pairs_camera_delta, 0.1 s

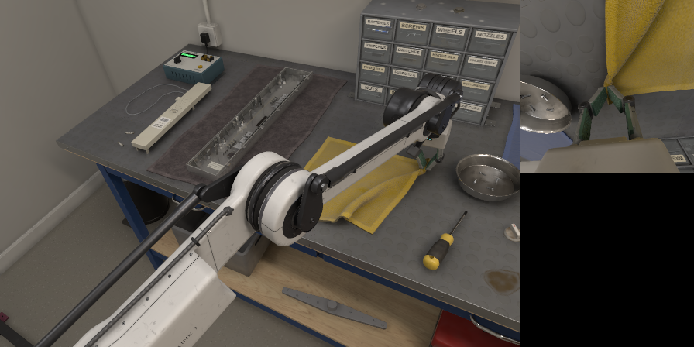R 448 -24 1036, 22 62 76, -83 -28 47, 3. Camera 1671, -11 -71 -69

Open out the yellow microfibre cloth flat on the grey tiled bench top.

position x=+0 y=-1 z=-1 rotation rx=+0.0 ry=+0.1 rz=+0.1 grip=+28
